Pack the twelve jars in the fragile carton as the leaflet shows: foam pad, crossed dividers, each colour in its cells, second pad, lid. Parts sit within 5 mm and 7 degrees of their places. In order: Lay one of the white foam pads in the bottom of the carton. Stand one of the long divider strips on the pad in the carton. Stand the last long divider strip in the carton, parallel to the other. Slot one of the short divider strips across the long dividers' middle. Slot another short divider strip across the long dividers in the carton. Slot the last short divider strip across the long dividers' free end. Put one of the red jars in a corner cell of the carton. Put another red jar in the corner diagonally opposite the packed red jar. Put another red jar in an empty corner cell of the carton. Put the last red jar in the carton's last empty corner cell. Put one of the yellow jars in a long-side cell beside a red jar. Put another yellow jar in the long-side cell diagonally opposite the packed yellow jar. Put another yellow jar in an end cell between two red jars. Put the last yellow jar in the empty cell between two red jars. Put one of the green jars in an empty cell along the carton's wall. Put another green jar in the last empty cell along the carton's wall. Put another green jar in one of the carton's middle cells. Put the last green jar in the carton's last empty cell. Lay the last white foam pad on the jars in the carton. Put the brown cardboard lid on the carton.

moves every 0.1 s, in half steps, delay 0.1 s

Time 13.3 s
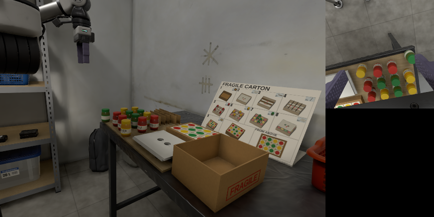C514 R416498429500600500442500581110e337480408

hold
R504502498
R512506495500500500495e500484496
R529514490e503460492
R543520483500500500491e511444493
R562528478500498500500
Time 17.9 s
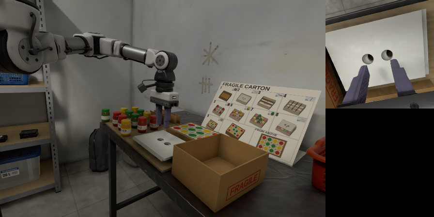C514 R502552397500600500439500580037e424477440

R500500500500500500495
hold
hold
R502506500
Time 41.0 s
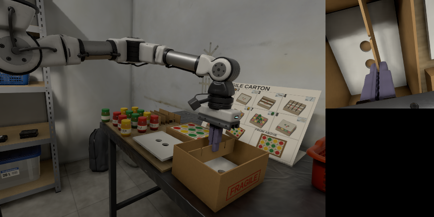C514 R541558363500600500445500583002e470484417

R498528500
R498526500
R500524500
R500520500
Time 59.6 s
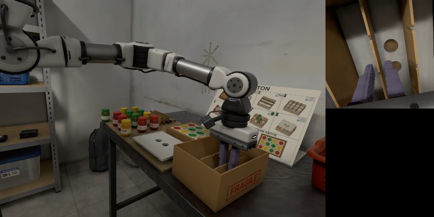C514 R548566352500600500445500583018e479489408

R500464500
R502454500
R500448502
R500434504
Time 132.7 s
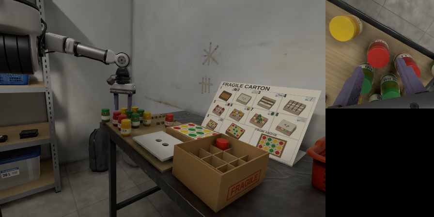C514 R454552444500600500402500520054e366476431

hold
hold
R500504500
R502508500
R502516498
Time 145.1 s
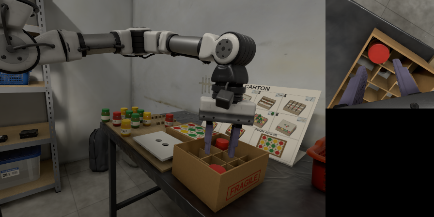C514 R535547340500600500402500519043e477477407

R453480565500476500511
R442494582500470500500
R434500586500468500500
R432504588500466500500
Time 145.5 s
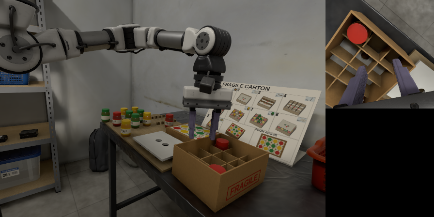C514 R525543353500600500400500502043e467472417

R432506588500466502500
R434504590500466502500
R434500590500466502500
R430500587500466500500
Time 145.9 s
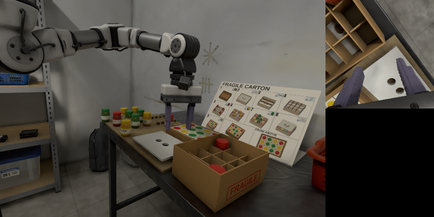C514 R512544370500600500402500478054e448469429

R428500585500466500500
R430502587502466502500
R432502590502466502500
R434502590500466502500
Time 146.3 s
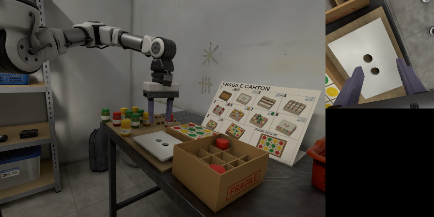C514 R497544388500600500410500456054e427467437

R436502588500466500500
R434502588500468500500
R432502590500468500500
R432502590500466502500
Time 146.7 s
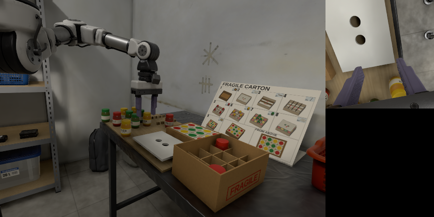C514 R484545405501600500423500436054e404466439

R434500586500466502500
R434500586502466500500
R432500590502466500500
R432502590500466500500
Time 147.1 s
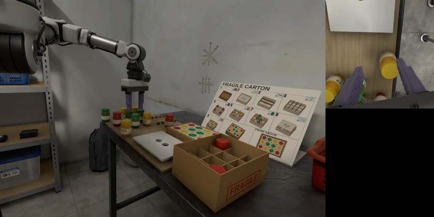C514 R470545423501600500440500420054e385466435

R432504590500466502500
R434504588500466500500
R434504588500468500500
R438506582500470500500
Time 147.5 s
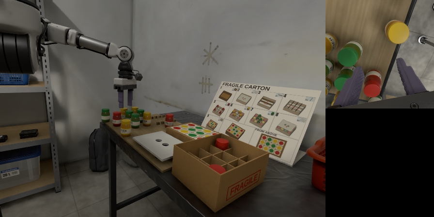C514 R456545441501600500461500408054e370467430

R443508574502472502500
R458512553502478502500
R474518534500486500500
R487526519500492500500
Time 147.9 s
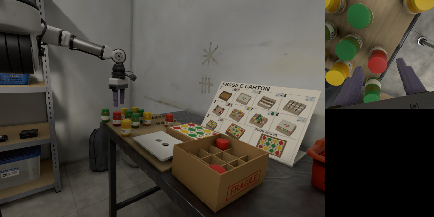C514 R446547454500600500477500403054e363468427

R493530512
R498528504
R498522502
R500514500
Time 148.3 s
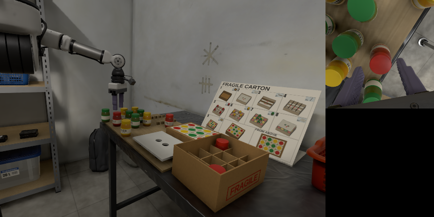C514 R445553456500600500480500402054e362471427

R500506500
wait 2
R500502500
R502506500
R502512500
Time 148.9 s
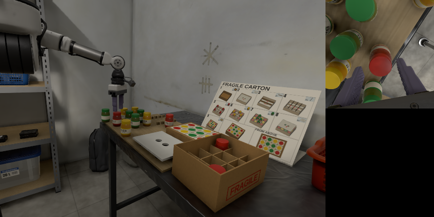C514 R445554456500600500480500402054e362472428

R502516500
R500518500
R500516500
R500512500
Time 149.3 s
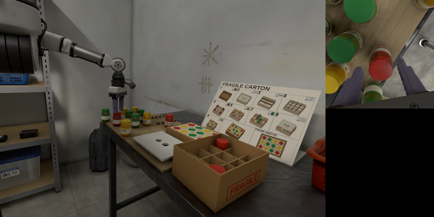C514 R445557456500600500480500402054e363473428

R502508500
R502506500
hold
R500500500
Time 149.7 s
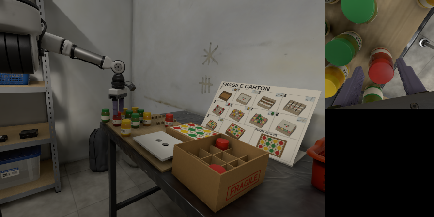C514 R445559456500600500480500402054e363474429

R500498500500500500460
R500500500500500500460
R500500500500500500460
hold
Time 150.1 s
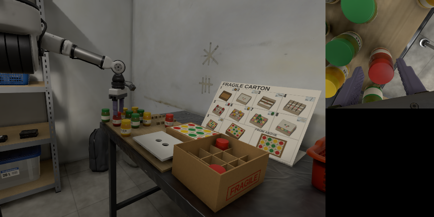C514 R445559456500600500480500402054e363474429

R500500500500500500460
R500500500500500500460
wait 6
R500494500
R500486500
R500478500
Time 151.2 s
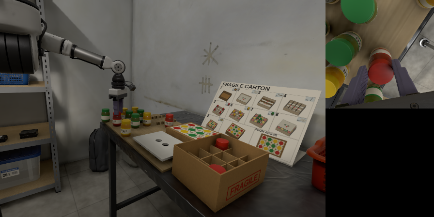C514 R445559456500600500480500402040e363474429

R500472500
R500462500
R500452502
R500438502
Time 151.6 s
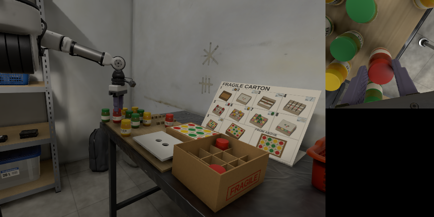C514 R445553456500600500480500402040e363472428

R500428502
R500420502e491492489
R504420498e492502495
R511434485
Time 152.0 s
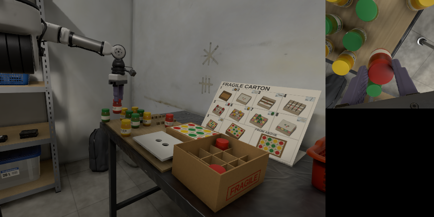C514 R445539456500600500480500402040e362467425

R524448468
R542472445e519508515
R555488428
R566500418
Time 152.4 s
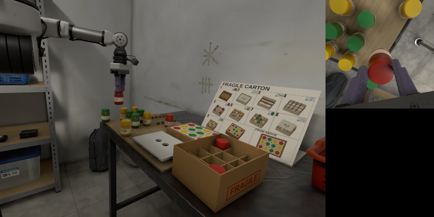C514 R450529450500600500480500402040e363466426

R568500414e553490524
R568498412
R566498412
R564500412e570514531
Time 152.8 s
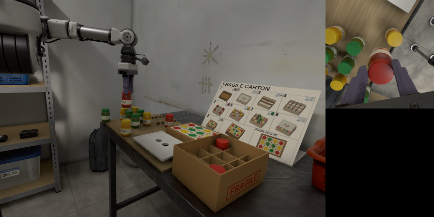C514 R463529433500600500480500402040e373465431

R566500412
R568500414e584510526
R566498416
R564500414
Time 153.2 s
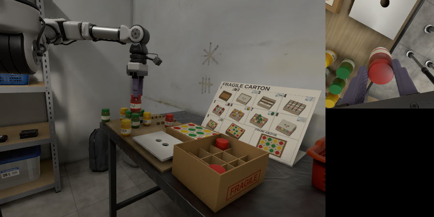C514 R477529416500600500480500402040e389466436

R564500416e597504511
R566502416e603522511
R568502416
R568502416
